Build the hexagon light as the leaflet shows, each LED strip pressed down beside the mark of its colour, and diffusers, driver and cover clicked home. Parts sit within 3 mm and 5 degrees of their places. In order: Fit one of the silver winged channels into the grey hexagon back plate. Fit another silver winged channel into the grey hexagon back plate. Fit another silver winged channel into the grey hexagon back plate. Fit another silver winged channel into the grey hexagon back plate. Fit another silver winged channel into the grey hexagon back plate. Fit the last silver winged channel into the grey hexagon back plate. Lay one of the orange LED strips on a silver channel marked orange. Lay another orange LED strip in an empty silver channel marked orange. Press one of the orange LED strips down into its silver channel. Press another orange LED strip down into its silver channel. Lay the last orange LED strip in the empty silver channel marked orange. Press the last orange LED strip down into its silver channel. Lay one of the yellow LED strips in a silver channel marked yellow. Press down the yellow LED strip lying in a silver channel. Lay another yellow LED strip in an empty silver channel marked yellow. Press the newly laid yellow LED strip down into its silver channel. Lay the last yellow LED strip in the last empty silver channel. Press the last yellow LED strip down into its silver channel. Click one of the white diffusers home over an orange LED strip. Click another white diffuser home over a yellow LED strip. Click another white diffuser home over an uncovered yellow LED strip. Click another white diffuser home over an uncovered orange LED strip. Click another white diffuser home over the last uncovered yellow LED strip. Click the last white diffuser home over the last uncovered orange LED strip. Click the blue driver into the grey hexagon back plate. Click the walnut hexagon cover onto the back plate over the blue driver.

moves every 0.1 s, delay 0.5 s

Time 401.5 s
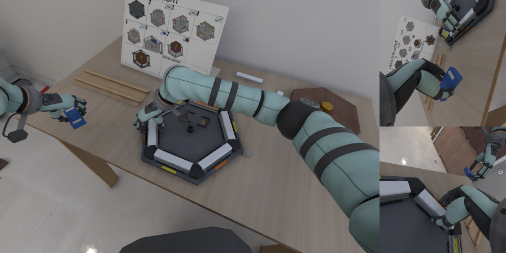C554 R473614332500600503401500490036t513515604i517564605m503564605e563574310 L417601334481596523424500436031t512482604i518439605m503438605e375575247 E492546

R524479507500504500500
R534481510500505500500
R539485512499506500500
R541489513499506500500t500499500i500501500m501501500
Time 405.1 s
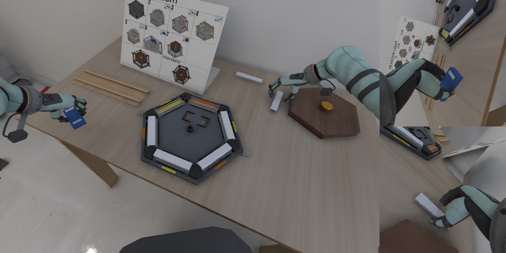C554 R588615370499600500415499552041t512513604i517566605m504566605e613566288 L417601334481596523424500436031t513483604i518439605m504439605e374575247 E492546

R499498499
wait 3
R500499499t500502500i500499500
R500502499t501508499i500495499m500498500
R500503499t500502500i500499500m500500501
R500503498500500499500t500508499i500495500m500497500
R500503498t500498501i500500501m500499501
Rm500499500
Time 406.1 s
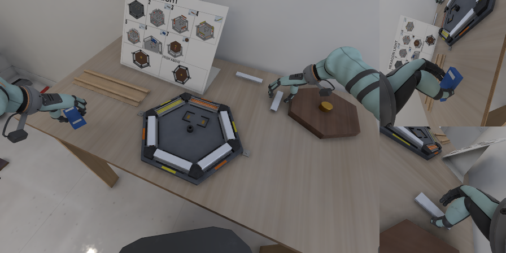C554 R588615370499600501415499552041t512513604i517566605m504566605e612566288 L417601334481596523424500436031t513483604i518439605m504439605e374575247 E492546

R500500499
R500500499t500498500
R500500499
R500500499
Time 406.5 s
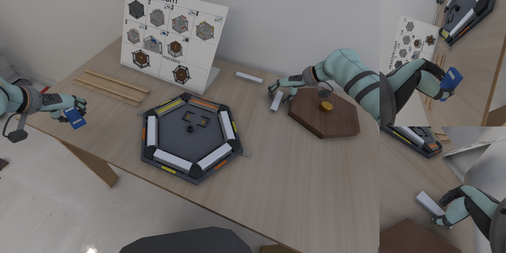C554 R588617370499600501415499552034t513517604i517563605m504565605e612567288 L417601334481596523424500436031t513483604i518439605m504439605e374575247 E492546

R500500499 Lt500486497m499504499
R500500499
hold
hold
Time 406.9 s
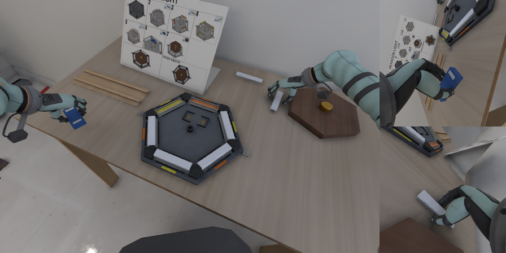C554 R588618370500600500415499552035t513516605i517563606m504564605e612567288 L417601334481596523424500436031t513483604i518439605m504439605e374575247 E492546

Rt500506500i500494500m500494500
Rt500511500i500489500m500489500
Rt500503500i500497500m500499500
R500500498t500507498i500494498m500498499
